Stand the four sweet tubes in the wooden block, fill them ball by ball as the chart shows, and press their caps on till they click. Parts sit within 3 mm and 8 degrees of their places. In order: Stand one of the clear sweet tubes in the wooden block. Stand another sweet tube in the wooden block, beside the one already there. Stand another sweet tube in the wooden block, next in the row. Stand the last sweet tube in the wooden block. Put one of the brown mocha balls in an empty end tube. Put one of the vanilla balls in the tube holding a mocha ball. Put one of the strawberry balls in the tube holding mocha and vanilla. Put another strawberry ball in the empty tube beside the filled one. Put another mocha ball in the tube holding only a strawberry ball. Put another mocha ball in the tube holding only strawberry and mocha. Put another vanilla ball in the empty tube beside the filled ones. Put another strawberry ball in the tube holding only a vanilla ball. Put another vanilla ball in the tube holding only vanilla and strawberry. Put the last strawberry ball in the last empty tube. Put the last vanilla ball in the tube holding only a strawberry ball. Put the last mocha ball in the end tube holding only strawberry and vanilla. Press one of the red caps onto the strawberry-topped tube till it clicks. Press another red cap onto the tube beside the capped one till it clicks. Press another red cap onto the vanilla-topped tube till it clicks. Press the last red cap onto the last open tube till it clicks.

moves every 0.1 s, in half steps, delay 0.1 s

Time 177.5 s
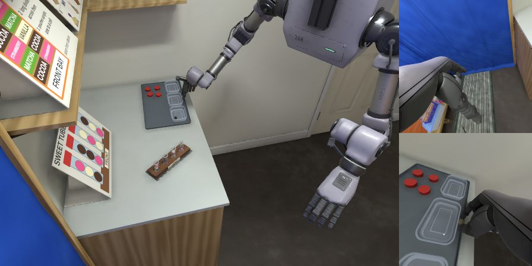C544 R473749585474596490499510599003t514534625i522560626m505544568r488541560l473539554e551656588 L584682361500600500572500569096t515512623i526395624m505394625r484394622l460398603e649678425

hold
R501490491
R500482478501500498500
R500476452502496497500
R501476426502494494500
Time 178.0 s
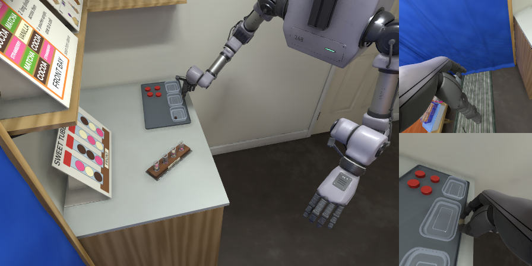C544 R473746582475596490499510600003t514534625i522560626m505544568r488541560l473539554e550656589 L584682361500600500572500569096t515512623i526395624m505394625r484394622l460398603e649678425

R502478403502492494500
R501482393503490492500
R502484388504488493500
R501486386506486492500
R500486383504486491500t501506498
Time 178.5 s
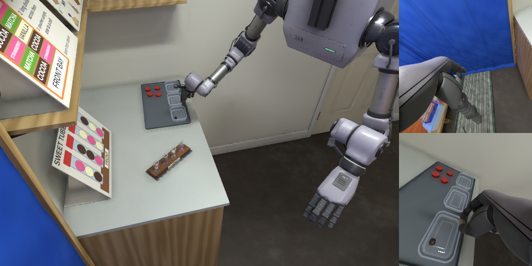C544 R473740556481598491491507599003t514534625i522560626m505544568r488541560l473539554e552666576 L584682361500600500572500569096t515512623i526395624m505394625r484394622l460398603e649678425

R501486386504488491500i499494498r500500499
R501484386506486492500m500500499
R501486386506486492500t502504499i500495498
R500486387506486492500m500501500
R501484386506486492500t502505499m500500501r500500501
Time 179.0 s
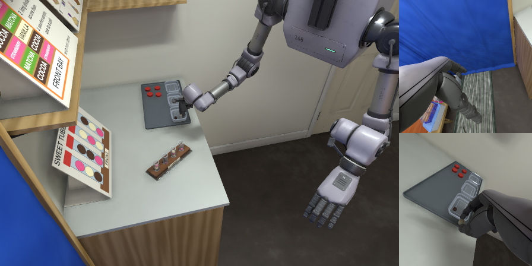C544 R474737526491599494479504598003t515534624i522559626m505544567r488541559l473539554e554678549 L584682361500600500572500569096t515512623i526395624m505394625r484394622l460398603e649678425

R502486384506486492500t501505499
R502488388506488494500
R502492388506488494500
R502498391504488493500
R502510413503492495500
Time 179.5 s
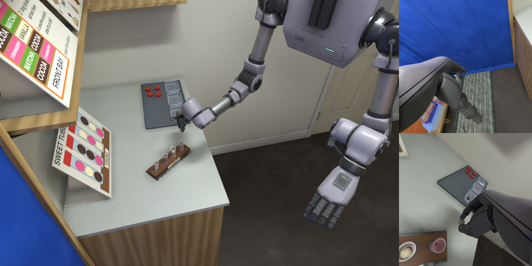C544 R474733496498600499468501595003t515533625i522559626m505544568r488541560l473539554e552679519 L584682360500600500572500569096t515512623i526395624m505394625r484394622l460398603e649678425

R501518433502494497500
R501522465
R500520486
R499512497
R499506497
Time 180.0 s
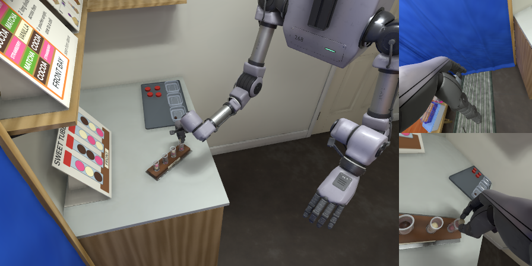C544 R474738484500600500464500593003t515533625i522559626m505544568r488541560l473539554e550676506 L584682361500600500572500569096t515512623i526395624m505394625r484394622l460398603e649678425

hold
R502502501
hold
hold
Rt501504499i500497499
Rt500501500i500499500
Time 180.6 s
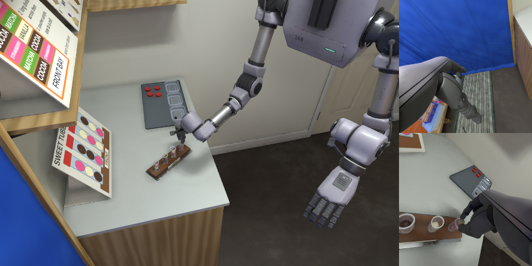C544 R474738484500600500464500593003t515533625i522559626m505544568r488541560l473539554e550676506 L584682361500600500572500569096t515512623i526395624m505394625r484394622l460398603e649678425

Rt500499500i500501500
hold
Rt500499500i500501500
Rt500499500i500501500
Rt500497500i500503500
